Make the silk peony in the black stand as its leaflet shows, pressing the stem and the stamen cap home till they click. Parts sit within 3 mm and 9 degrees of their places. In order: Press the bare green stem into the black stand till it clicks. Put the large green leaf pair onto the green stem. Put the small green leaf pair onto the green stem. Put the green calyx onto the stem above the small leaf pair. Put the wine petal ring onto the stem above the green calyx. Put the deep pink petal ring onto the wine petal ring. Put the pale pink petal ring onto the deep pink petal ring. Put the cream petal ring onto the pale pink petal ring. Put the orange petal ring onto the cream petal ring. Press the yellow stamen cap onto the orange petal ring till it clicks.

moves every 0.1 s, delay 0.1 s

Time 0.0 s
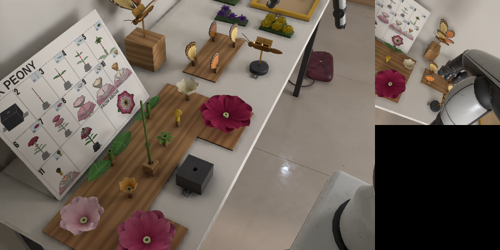C547 R565610442500600498420501560136t521485675i530648677m506649678r482650673l460647646e583524328

hold
Ri499500500m500498500
Ri497500500m500473498r500485502l500497502
Ri494500500m501437479r501441491l502469509
Ri493500499m502423446r502417458l509424494
Rm503446439r503431425l510414454
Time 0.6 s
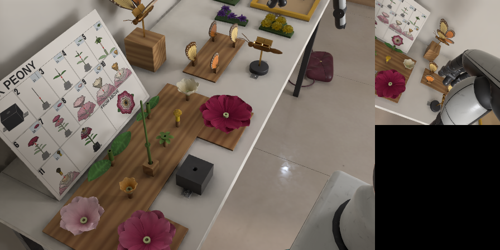C547 R565610442500600498420501560118t521485675i525648677m506599666r483606670l462625654e583524328

Rm502478458r502469435l506447436
Rm501496484l501487452
Rm500499491r501500492l499502479
Rt500501501i500504499r501500497l501500495
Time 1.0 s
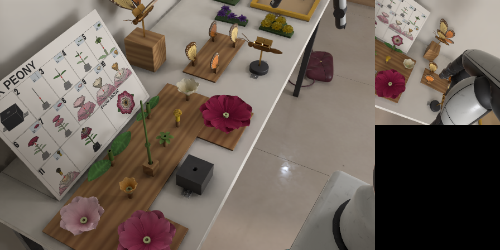C547 R565610442500600498420501560097t521484675i522643678m509562611r485557596l469555591e583524328

R497501499l501500497
R494503498499499500500i500501500l501501497
R486506495498498501500t500504501m500500499
R478510493497497502500t500508503i500495502m500500498r500501499l501501497
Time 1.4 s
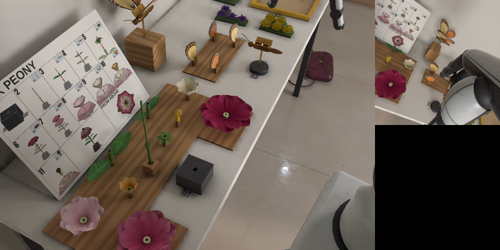C547 R564611442500600498420502559098t522485675i522647677m508562606r486557594l469555586e584524328

R470515489496496502500t500505501i500498500m500500499r500501500l501500500
R463518486495495502500t500505500i500495500
R459519484495494503500t500508500i499491500m500500501
R457519484494494504500i499495500
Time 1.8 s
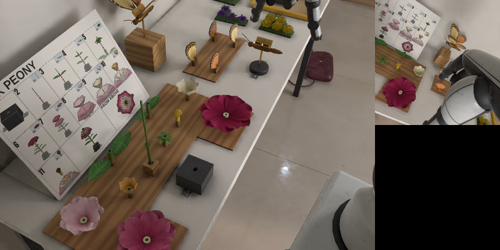C547 R552617437498600491416503554088t521491676i522640678m509562605r486557593l470556585e584524330

R456520484494494504500t500505499i500493500
R456519484494494504500t499504499i500490500
R457519484494495504500t499509499i500489500
R457518484495495504500t500510500i500489500
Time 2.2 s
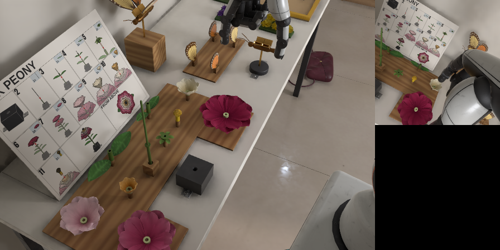C547 R530627429495598480411505545071t521502677i521627678m508562606r486557594l470556585e581524339

R457517484495495504500t500509500i500489500
R457517486494495504500t500510500i500489500
R457519485494494504500t500509500i500489500
R457521484494494504500t500509500i500495500
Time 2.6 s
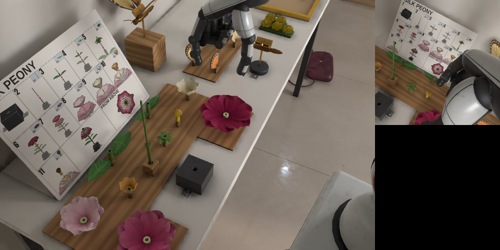C547 R513634423494596473408505538054t521513677i521614678m508562606r486557594l470556585e578525345

R457521482495495504500t500510500i500492500
R456521482495495505500t500510500
R457521481495495505500t500510500i500489500
R460521479495496504500t500511500i500488500
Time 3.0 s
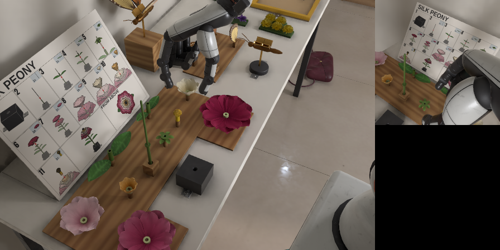C547 R492644415493592463404504527035t521527677i522604678m509561605r486557594l470556585e568530358

R466520476497498503500t500511500i500494500
R474519474498499503500t500505500i500495500
R481516476t500504500
R488512481t500502499i500493499m500500499l500500499
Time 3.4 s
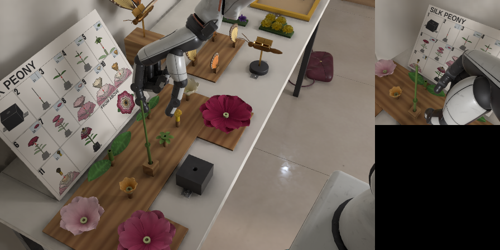C547 R478653404493590457403503523020t521537677i522595679m509561605r486557594l470556585e561533361

R494506487500500501500i499498499m500501500l500499500
R498502494t500501500
Rm500500501
hold
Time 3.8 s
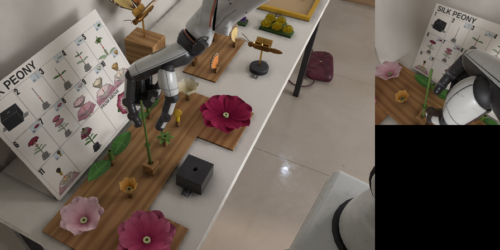C547 R475656400492590457403502523016t521540676i521592678m509562605r486557594l470555585e560533360

Rl500501500
hold
hold
R502498500
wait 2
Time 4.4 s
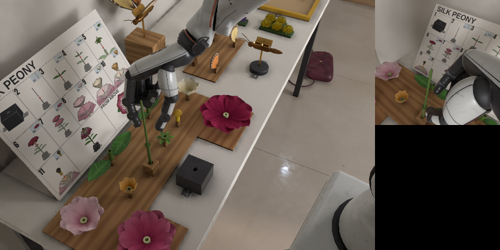C547 R475656400492590457403502523016t521540677i521593678m509562606r486557594l470556585e560533360

R501501498t500501500
R500506496t500502499
R499512494t501507498i501496499m500500498r500500498l500500498
R499515492t500505500i500496500m500501500r499500500l501500500
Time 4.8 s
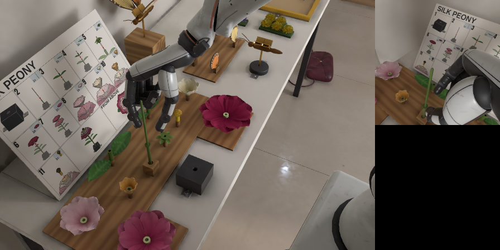C547 R475658399492590457403502523015t522541676i521593678m509562606r486557594l470556585e559533361

R499515492t500502501m500500501
R499514492t499501501m500500501r500500501l500500501
R500513492t499503500i500496500
R501507494
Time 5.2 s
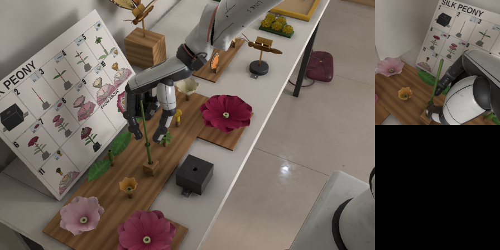C547 R474664396492590457403502523009t521545677i522589678m509562606r486557594l470556585e557535362

R501501498t500504499m500500499l501500499
Rt500501500m499500500l501500500
Rt500502499i500498499m500500499
Rt501506498i501493498m500500497r500500497l500500497
Rt500503501i500497501m500500501r500499500l500499500
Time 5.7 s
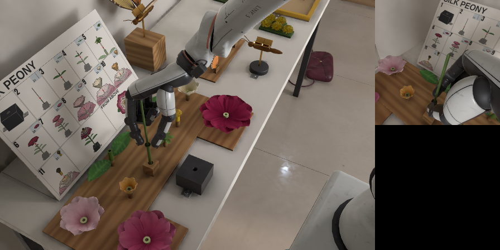C547 R474666395492590457403502523002t521550676i522584677m509562605r486557593l470556584e557535362

Rt500501501i500500501m500500501r500500501l500500501
Rt500500501i500499501m500500502
Rt500504500i501496500
hold
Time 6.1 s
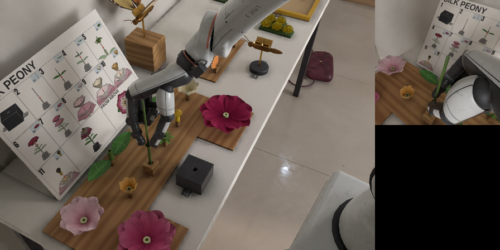C547 R474666395492590457403502523000t522552676i523581678m509562605r486557594l470556585e557535362

Rt499504500i500496500
Rt500502500
R501499499500501500500t500505498i500495498m500500499r500500499l500500499
Rt501510496i502490496m500500496r500500496l501500496
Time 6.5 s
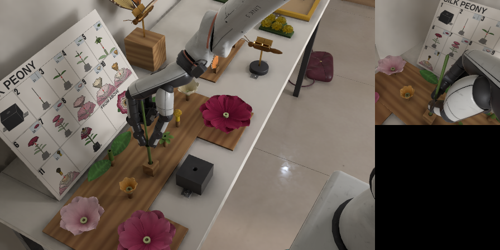C547 R474666395491590457403502523000t521555677i523578679m509562605r486557594l470556585e557535362

Rt502514495i503486495m500499495
R500500500i502487495m500500495r500500496l501501496
Rm500500495r500500496l501501496
Rm500500496r500500496
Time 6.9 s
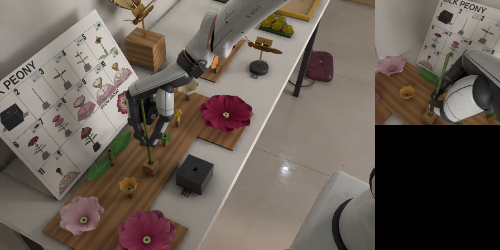C547 R474666395491590457403502524000t521557676i524577678m509561600r486557590l470556581e557535362

Rm500500496r500501496l500501497
Rt502511497i502490497m500500496r499501496l500501497
R501497499t501505499i501496499m500500496r499501496l500501497
R501490500m500500496r499501496l500501497
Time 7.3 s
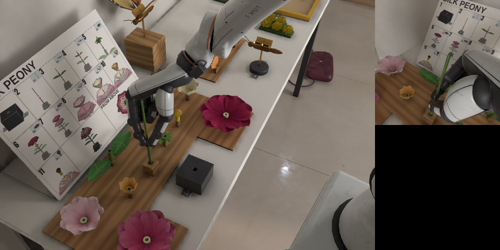C547 R474666395491590457403502524000t522556676i523577678m509562594r486558584l470558576e557535362

R501482500m500501497
R501476501r500502498
R502473501
R511477499t501507498i501494498m500501499r500502499l500501499
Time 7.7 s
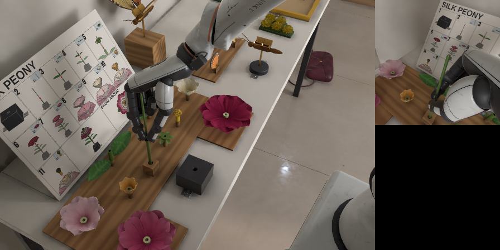C547 R474659395491590458403502524000t522556676i524577678m509563591r486559581l469559573e560533359

R522484496500499501500t501509497i501492497m500501498
R534494492t501510497i501491497
R542500491501500501500t501511496i501489496
R545503490t502513496i502488496
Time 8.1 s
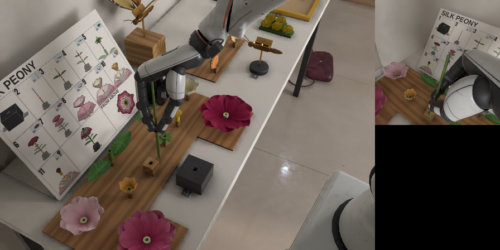C547 R485653393490590458403500524000t521557676i523577678m509564589r486560580l469560573e569528351

R542503490t502513495i502487495r500501499
R532504492
R524504493
R512503496
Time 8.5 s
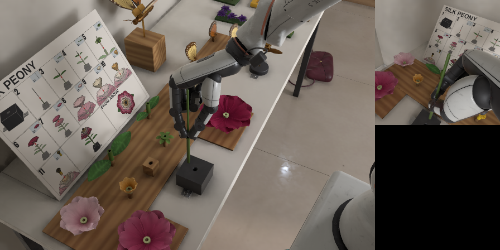C547 R501654389488591459403499524000t521557676i523576678m509564589r486561579l469560572e575526345

hold
R501500500500499500500t502511497i502490497
R501499500500499500500t502506498i501495498
Rt501505499i500496499
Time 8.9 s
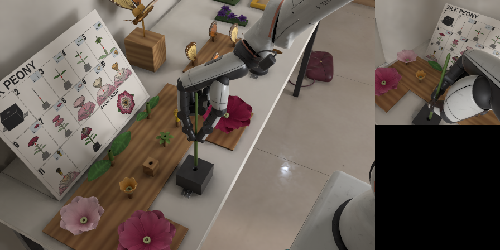C547 R503654388489591459403499524000t521557676i523577678m509564589r486561579l469560572e575526346

R500500500r499500500
Ri501495498m500500501
Ri501494498r500500501
R500500498500500501500
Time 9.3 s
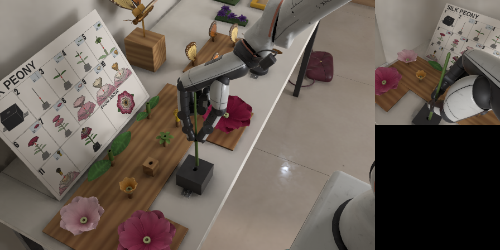C547 R503655389489591459403499523000t522556676i523577678m509564590r485561580l469560572e575526346

R500502497500500502500
R500505497500500502500
R500506499
R500506500
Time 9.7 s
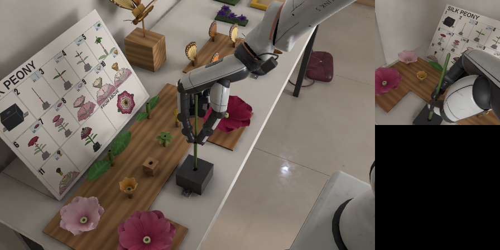C547 R502656388488590459403497523000t522556676i523577678m509564590r486561580l469560573e574526347

R501507501
R501510500
R500512499
R500513499
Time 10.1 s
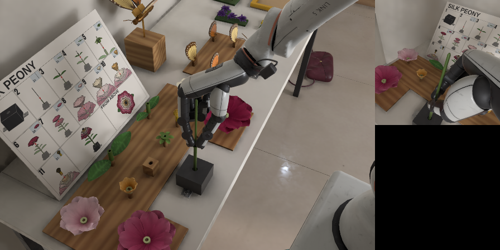C547 R502660388487590459403497523000t522556676i523577678m509564590r486561580l469560573e573527351

R500513500
R500512500
R500509500
R501506499
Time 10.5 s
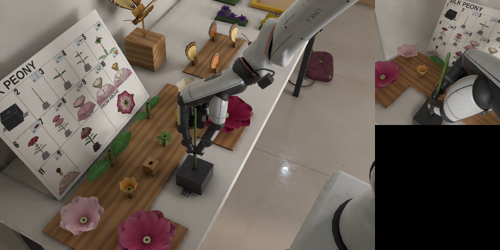C547 R502666388488590458403497523000t522556676i523577678m509564590r486561580l469560573e570529355

R501505499
R501504499
Rt501508498i501493498
Rt500509497i501492497m500500499r499500499
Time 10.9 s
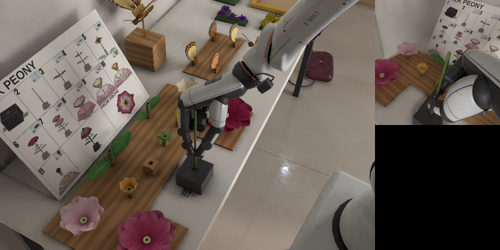C547 R502667388487590459403497523000t522556676i523577678m509564590r486561580l469560573e570529356

Rt501511497i502490497
Rt501512496i502489496
R500501499t501514495i502487495
R501499499
R501497499
Rt501511496i502489496
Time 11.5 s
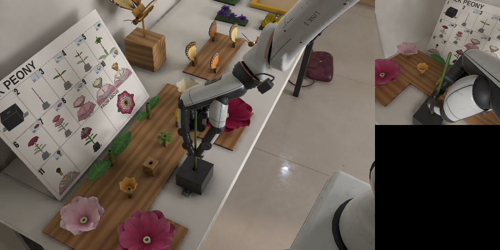C547 R502667387488590459403497523000t522557676i523576678m509564589r485561580l469560572e570529355

Rt501509497i501490497
Rt502511496i502489496
Rt502513496i502487496
Rt501507498i501494498
Rt499500500i500501500
Rt500499500
Rt500498500i500502500
Rt501498500i500502500
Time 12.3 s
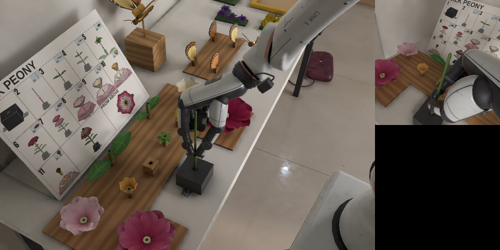C547 R502667387487590459403497523000t521555676i523578678m509564589r485561580l469560572e570529355

Rt500498500i499503500
Rt500492500i498509500m500499506r500499502l501497503
Rt500491500i499509500r500497509l500498504
Rt500492500i499507500m500498510r500499507l501497508
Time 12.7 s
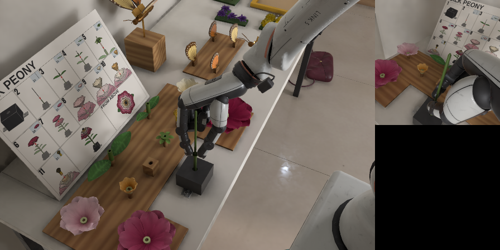C547 R502667387487590459403497523002t521550676i522584678m509563593r485560581l469558574e570529355

Rm499500506r500499504l501500505
Rm499502505r500500503l501500503
Rm500500503r500500503l501500502
Rm500500503r500500503l500500502
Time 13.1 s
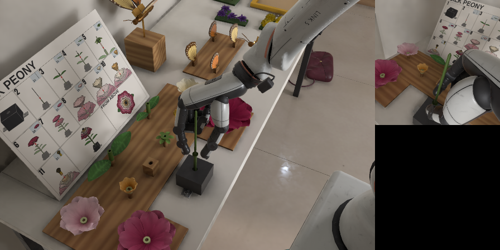C547 R502667387487590459403497523011t521544676i522589678m509563601r486558589l469557581e570529355

Rm500500503r500500503l500500502
Rm500500503l500500502
Rr500499502
Rr500499502l501499501
R501496503l501499501
R503488509
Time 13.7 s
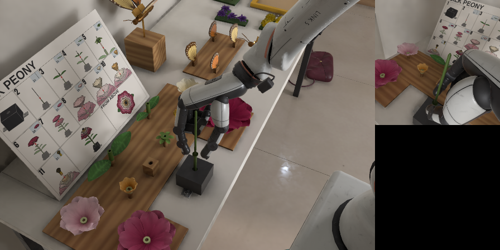C547 R502667387488590459403497523010t521544676i522589678m509562605r486557593l469556584e571529355

R498486517
R488490524
R473498522500500500500
R458503513
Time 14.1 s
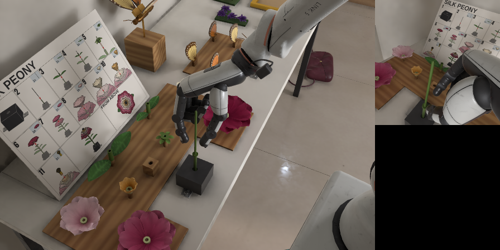C547 R501662394487590459403497523010t521544676i522589678m509562605r486557594l470555584e570529356

R450506505
R448506503
R448505504
R448505505
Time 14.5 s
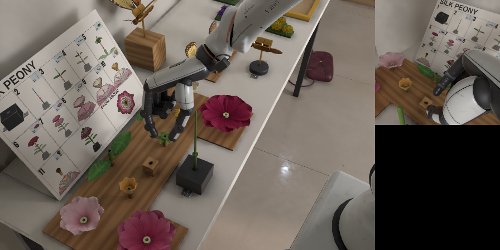C547 R480664399489590458403498523010t521544676i522589678m509562605r486557594l470555584e560534363

R449509505501503501500
R453515504500505501500
R463517504500507500500
R475516505501507500500
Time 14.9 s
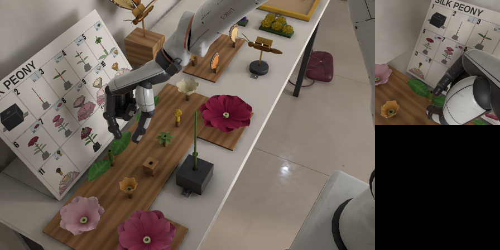C547 R458669401488590458403499525010t521544676i522589678m509562605r486557594l470555584e548542369

R486512504501506501500
hold
R500500500
hold
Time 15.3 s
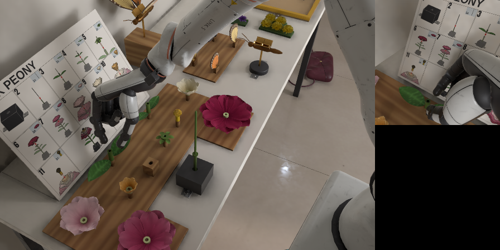C547 R451675403486590458405500532010t521544676i522589678m509562605r486557594l470555584e543545370

hold
R500504497t500501500i500499500
R499510495m500499499r500500499l501500499
R498513495m500499500r501500500l501500500
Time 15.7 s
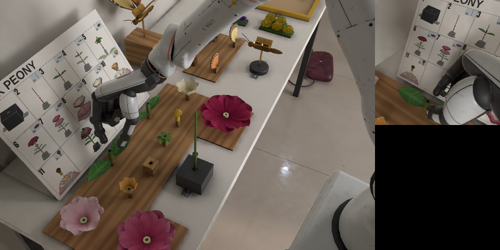C547 R450676402485590459405499532010t521544676i522588678m509562605r486557594l470555584e542546371

R498513496i500499500m500500499r500500499l500500499
R499511496m500500501r500500501l500500501
R499511495i500499500m499500500r500500499l500501500
Rt500501500m500500499r500500499l501500499
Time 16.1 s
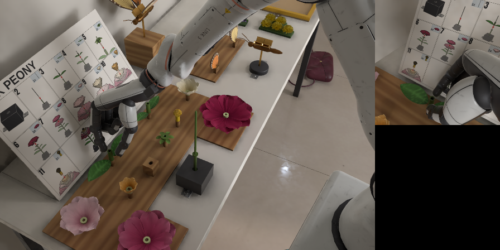C547 R449682400485590459405499532009t521545676i522587678m509562605r486557593l470555584e540549372

R500501499m500500501r500500501l501500500
Ri500499500m500501500r500500501
Rt500501500i500498500m500500501l500500501
Rt500504500i500495500
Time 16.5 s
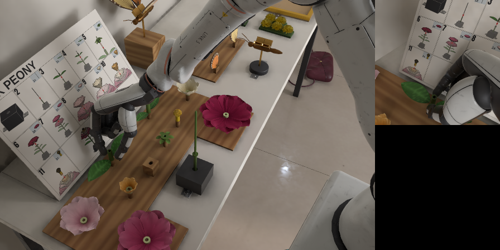C547 R449683400485590459405499532007t521546676i522586678m509562605r486557594l470555584e539549372

hold
Rt500504500i501495500
Rt500504500i500499500
Rt500504500
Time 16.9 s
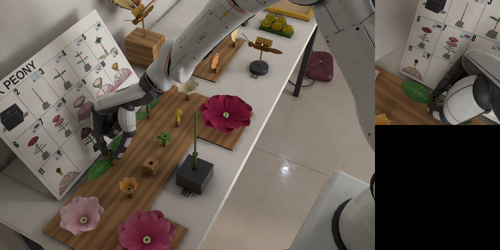C547 R449683400485590459405499533001t521550677i523582679m509562605r486557594l470555584e539549372

Rt500499500i500498499m500500499r500500499
Rl500500499
Rm500500498r500500498
Rl500500498
